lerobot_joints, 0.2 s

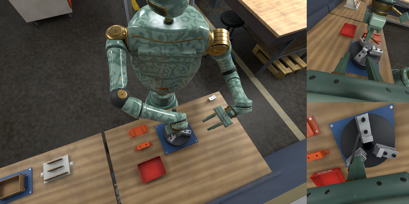R joints 88 -4 -112 81 110 -80 87, 394 73 130, 1 0 -100, -37 93 0, 0. L joints -12 31 17 120 114 -90 148, 357 251 196, 38 -78 -49, -90 -43 -1, 42. Torso joints 430. Base. Camera 649 -25 1029, -45 -4 -89, -6 100 -1
{"right_j1.pos": 87.8, "right_j2.pos": -4.4, "right_j3.pos": -112.3, "right_j4.pos": 80.6, "right_j5.pos": 110.1, "right_j6.pos": -79.7, "right_j7.pos": 87.4, "right_grip.pos": 0, "left_j1.pos": -12.4, "left_j2.pos": 31.5, "left_j3.pos": 16.8, "left_j4.pos": 120.5, "left_j5.pos": 114.5, "left_j6.pos": -90.4, "left_j7.pos": 147.6, "left_grip.pos": 38, "t1.pos": 429.6, "forward.pos": 0.0, "left.pos": 0.0, "turn_left.pos": 0.0}

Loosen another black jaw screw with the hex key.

{"right_j1.pos": 88.6, "right_j2.pos": -2.7, "right_j3.pos": -113.0, "right_j4.pos": 83.4, "right_j5.pos": 109.9, "right_j6.pos": -79.2, "right_j7.pos": 90.5, "right_grip.pos": 0, "left_j1.pos": -12.5, "left_j2.pos": 31.5, "left_j3.pos": 16.8, "left_j4.pos": 120.5, "left_j5.pos": 114.5, "left_j6.pos": -90.4, "left_j7.pos": 147.6, "left_grip.pos": 38, "t1.pos": 429.6, "forward.pos": 0.0, "left.pos": 0.1, "turn_left.pos": 0.0}
